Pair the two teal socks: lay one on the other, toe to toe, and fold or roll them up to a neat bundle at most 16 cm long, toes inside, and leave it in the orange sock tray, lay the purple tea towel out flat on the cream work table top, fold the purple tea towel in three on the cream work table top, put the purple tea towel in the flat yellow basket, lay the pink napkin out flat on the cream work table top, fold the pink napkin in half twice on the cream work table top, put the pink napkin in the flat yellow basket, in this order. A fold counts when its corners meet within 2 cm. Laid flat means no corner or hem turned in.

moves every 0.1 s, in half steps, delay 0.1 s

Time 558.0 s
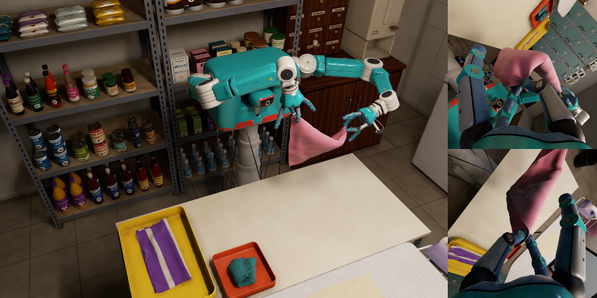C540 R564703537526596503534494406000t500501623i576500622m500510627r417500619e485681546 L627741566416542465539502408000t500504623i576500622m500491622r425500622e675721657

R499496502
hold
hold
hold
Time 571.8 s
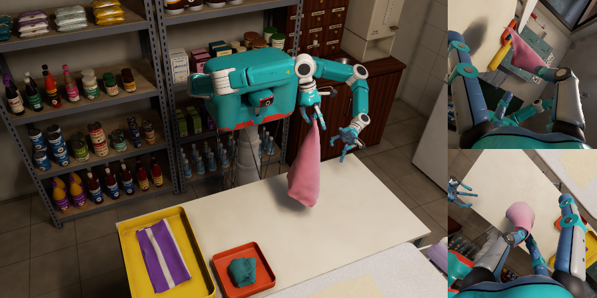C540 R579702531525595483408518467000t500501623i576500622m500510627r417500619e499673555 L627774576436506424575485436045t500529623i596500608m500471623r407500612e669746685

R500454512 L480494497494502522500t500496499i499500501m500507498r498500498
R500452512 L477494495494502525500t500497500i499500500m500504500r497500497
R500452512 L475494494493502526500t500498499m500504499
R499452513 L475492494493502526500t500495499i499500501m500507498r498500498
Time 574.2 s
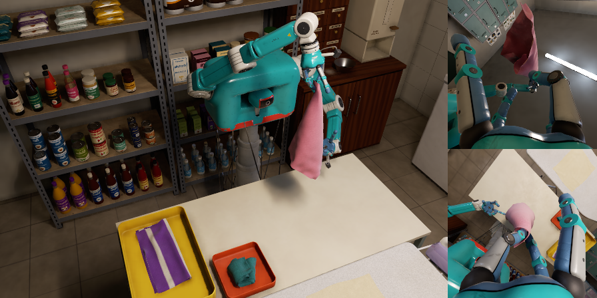C540 R579671539526595482408519466000t500501623i576500622m500510627r417500619e515663578 L604768570451444433563529428031t500523623i593500612m500478623r407500612e644783675

L500496500
hold
hold
hold
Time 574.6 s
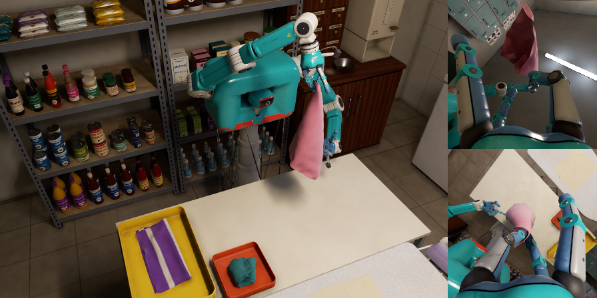C540 R579671539527595482408519466000t500501623i576500622m500510627r417500619e514662577 L604768569451444433563529428031t500523623i593500612m500478623r407500612e644783675

hold
hold
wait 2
Le513490494
Le531478488
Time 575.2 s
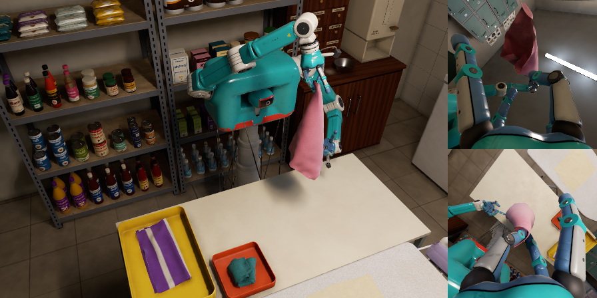C540 R579671539526595482408519466000t500501623i576500622m500510627r417500619e514662577 L604768569451444433563530428031t500523623i593500612m500478623r407500612e645782674

L499496502e539470482
Le539466479
Le538464476
Le536464472
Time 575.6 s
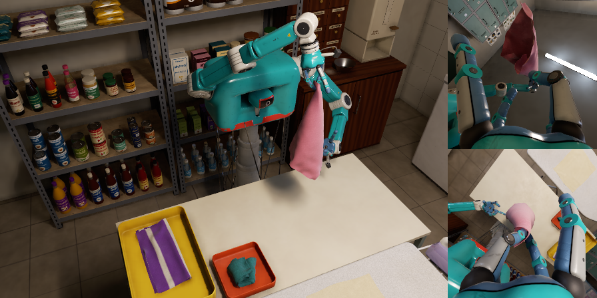C540 R579671539527595482408519466000t500501623i576500622m500510627r417500619e514663577 L604768569451444433563529428031t500523623i593500612m500478623r407500612e653775670

L496496500499502502500e526474473
L490494497498504511500
L481492493497506517500
L470490491495510523500
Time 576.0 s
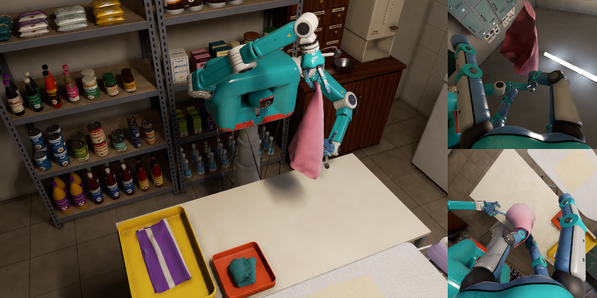C540 R579671539526595482408519466000t500501623i576500622m500510627r417500619e515663578 L602768569453440435559533426031t500523623i593500612m500478623r407500612e654773665

L465488488494512529500
L463488484495512532500
L463486484495512532500e458530461
L462486486495512532500
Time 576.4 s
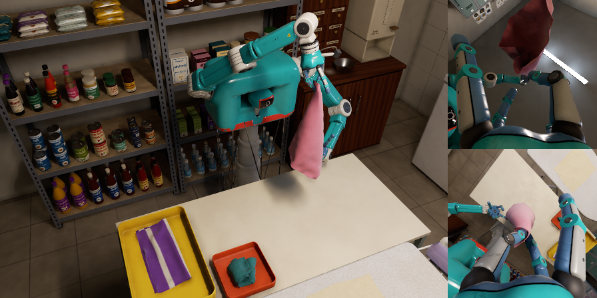C540 R579671539526595482408519466000t500501623i576500622m500510627r417500619e515663578 L595766566461429441546541421031t500523623i593500612m500478623r407500612e648779660

L463488487495512532500
L463490487494512534500
L466488486494512534500
L467486485495512532500
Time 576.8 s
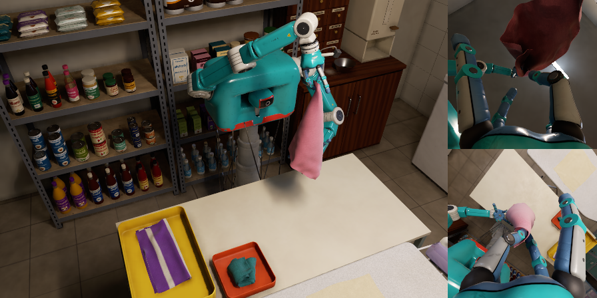C540 R579671539527595482408519466000t500501623i576500622m500510627r417500619e514663577 L588764563475419448527546416031t500523623i593500612m500478623r407500612e638785652

L467488485495512532500
L467490485495512532500
L467488485493512531500
L468488483490514529500e450502455
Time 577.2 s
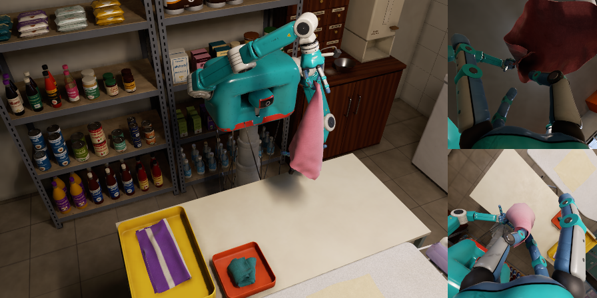C540 R579671539526595482408519466000t500501623i576500622m500510627r417500619e514663577 L582762559491412453508547412031t500523623i593500612m500478623r407500612e626789644

L471490482486514527500
L473488479485514524500
L471484478485514524500
L471484475485514524500
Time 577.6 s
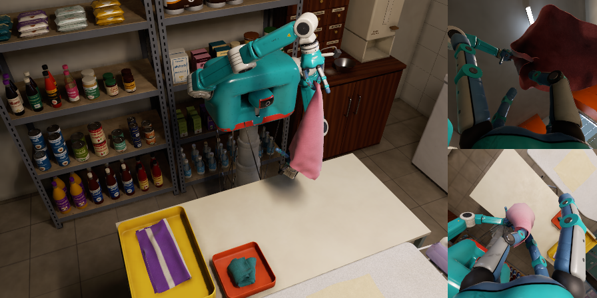C540 R579671539526595482408519466000t500501623i576500622m500510627r417500619e515663577 L576760555505408462490537408031t500523623i593500612m500478623r407500612e614789634

L474486473484512523500
L478486475484512523500
L482486480488510521500
L486488484492508514500e464476466
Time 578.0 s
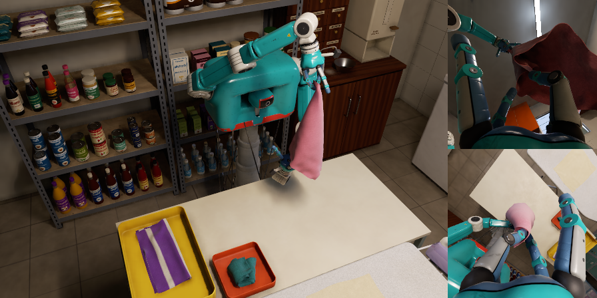C540 R579671539526595482408519466000t500501623i576500622m500510627r417500619e515663577 L570757549519406473474522406031t500523623i593500612m500478623r407500612e597784621

L492492490495506509500
hold
hold
hold
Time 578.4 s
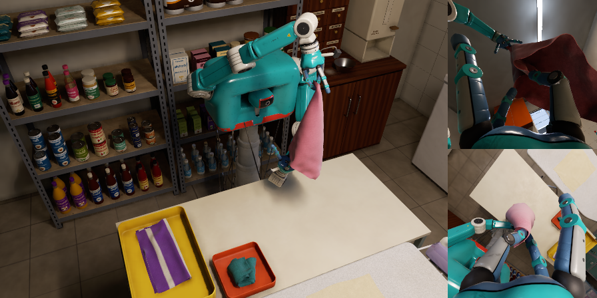C540 R579671539527595482408519466000t500501623i576500622m500510627r417500619e514662577 L569756548522406474471519406031t500523623i593500612m500478623r407500612e595781619

L499494502
L501486498
L506476494
L510466492
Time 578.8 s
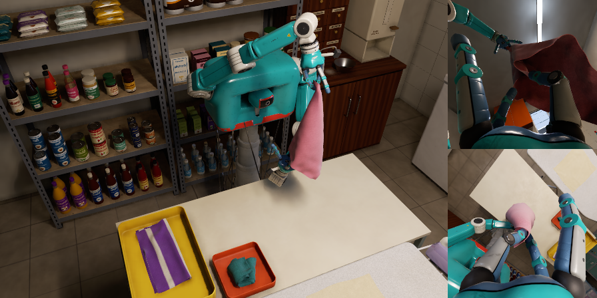C540 R579671539527595482408519466000t500501623i576500622m500510627r417500619e514662577 L570754547522406474471519406031t500523623i593500612m500478623r407500612e596781618

L510460492
L508458491
L508458491e521492489
L506464494
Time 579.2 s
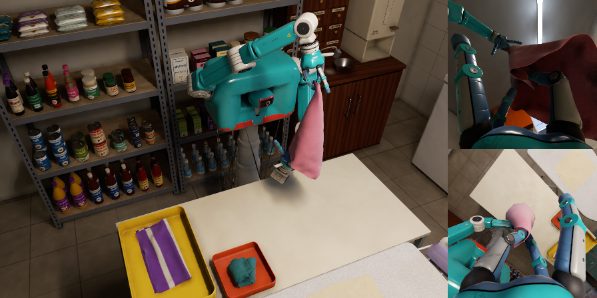C540 R579671539527595482408520466000t500501623i576500622m500510627r417500619e514662577 L572746545522406474471519406031t500523623i593500612m500478623r407500612e600780617

L504474498
L502484501
hold
hold
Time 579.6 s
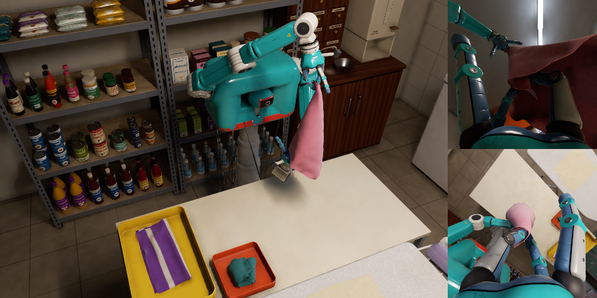C540 R579671539527595482408519466000t500501623i576500622m500510627r417500619e514663577 L573743544522406474471519406031t500523623i593500612m500478623r407500612e601780617

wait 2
Lt500496500m500503500
L499498502m500504500
L500500500t500496500
Lt500496500m500504500
Lt500496500m500504500
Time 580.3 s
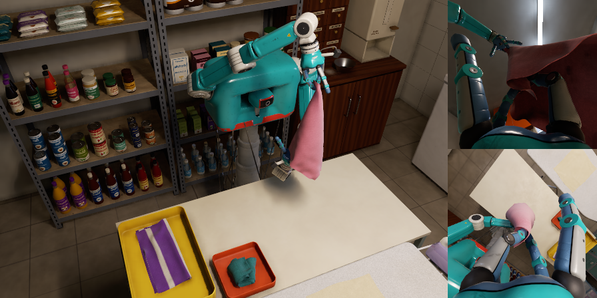C540 R579671539527595482408519466000t500501623i576500622m500510627r417500619e514663577 L573744544522406474471519406024t500518623i593500612m500481623r407500612e601780617

Lt500496500m500504500
Lt500496500m500504500
Lt500496500m500504500
Lt500496500m500504500
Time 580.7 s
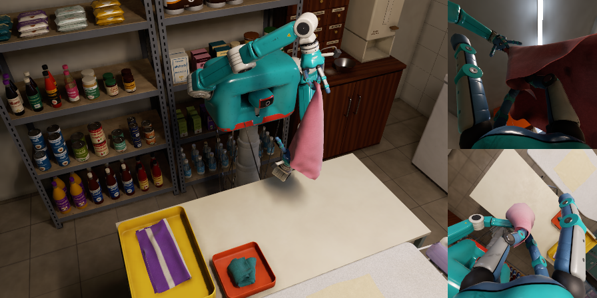C540 R579671539527595482408519466000t500501623i576500622m500510627r417500619e514663577 L573743544522406474471519406015t500514623i593500612m500485623r407500612e601780617

Lt500496500m500504500
L499496502t500496500m500505500
Lt500495500m500505500
Lt500495500m500505500
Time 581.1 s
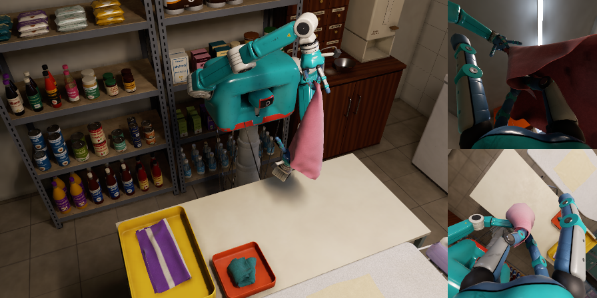C540 R579671539527595482408519466000t500501623i576500622m500510627r417500619e514663577 L573743544522406474471519406006t500509623i593500612m500489623r407500612e601780617

Lt500495500m500505500
Lt500495500m500505500
Lt500494499m500508501
Lt500494499m500509500
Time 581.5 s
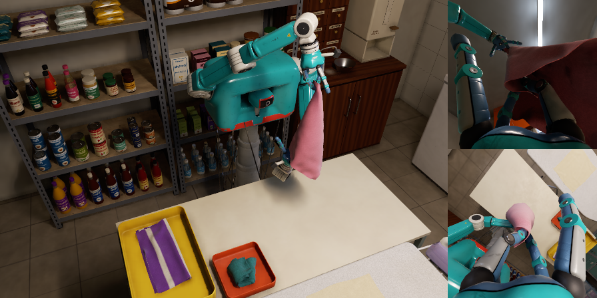C540 R579671539527595482408519466000t500501623i576500622m500510627r417500619e514663577 L573743544522406474471519406000t500505624i593500612m500492625r407500612e601780617

Lt500495497m500511497
Lt500491495i502500498m500516492r498500498
Lt500487492i499500501m500521489r501500501
Lt500487493i496500503r503500503
